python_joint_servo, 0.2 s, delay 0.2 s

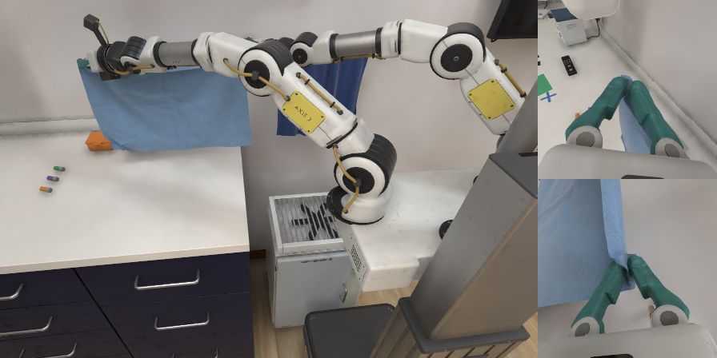R joints -58 41 -1 63 -8 0 110, 443 415 1240, 53 81 -24, 30 9 95, 2. L joints 55 48 -7 52 35 5 -44, 440 800 1238, 51 83 -24, 80 -56 -22, 2. Torso joints 699. Camera -406 436 1523, 76 -10 -64, -12 -99 1
right.servo_j([-1.008, 0.711, -0.017, 1.103, -0.138, -0.001, 1.921])
right.gripper.move(0.002)
left.servo_j([0.967, 0.830, -0.116, 0.912, 0.613, 0.082, -0.762])
left.gripper.move(0.002)
torso.move(0.699)

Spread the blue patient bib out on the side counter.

right.servo_j([-0.906, 0.817, 0.242, 0.974, -0.135, 0.168, 1.854])
right.gripper.move(0.004)
left.servo_j([1.140, 0.920, 0.135, 0.900, 0.506, -0.071, -0.888])
left.gripper.move(0.005)
